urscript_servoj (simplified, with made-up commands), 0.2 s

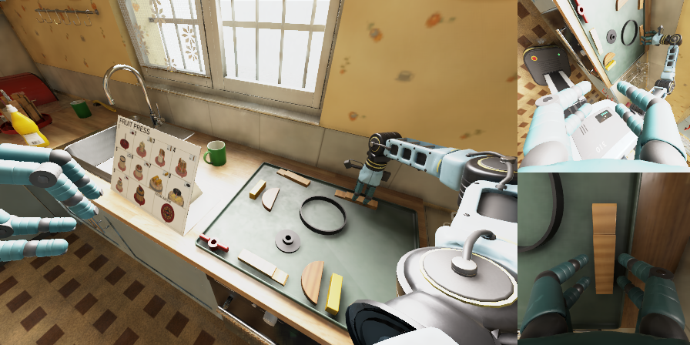R joints 65 88 -85 65 -81 71 -144, 356 -659 954, 0 0 -100, 47 -88 0, 39, tips 19 -28 131, 19 27 131, -19 28 131, -19 -28 131. L joints 112 47 -77 106 -40 82 -25, 358 44 1321, -20 -60 -78, 1 -79 61, 34, tips 19 25 131, 19 -25 131, -19 -25 131, -19 25 131. Torso joints 793. Base. Head -34 40. Camera 124 -49 1503, 64 -43 -64, -56 -83 0
right: servoj([1.1363, 1.5444, -1.4907, 1.1267, -1.4192, 1.2428, -2.5082])
right: rq_move(166)
right: set_thumb([0.019, -0.028, 0.131])
right: set_index([0.019, 0.027, 0.131])
right: set_middle([-0.019, 0.028, 0.131])
right: set_ring([-0.019, -0.028, 0.131])
left: servoj([1.9569, 0.8228, -1.3506, 1.8471, -0.7065, 1.4395, -0.4315])
left: rq_move(178)
left: set_thumb([0.019, 0.025, 0.131])
left: set_index([0.019, -0.025, 0.131])
left: set_middle([-0.019, -0.025, 0.131])
left: set_ring([-0.019, 0.025, 0.131])
set_torso([0.793])
set_base([0.000, 0.000, 0.0000])
set_head([-0.5886, 0.6928])

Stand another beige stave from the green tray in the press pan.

right: servoj([1.1017, 1.5188, -1.5121, 1.0983, -1.3921, 1.1895, -2.5226])
right: rq_move(165)
right: set_index([0.019, 0.028, 0.132])
right: set_ring([-0.019, -0.027, 0.132])
left: rq_move(179)
left: set_middle([-0.019, -0.024, 0.131])
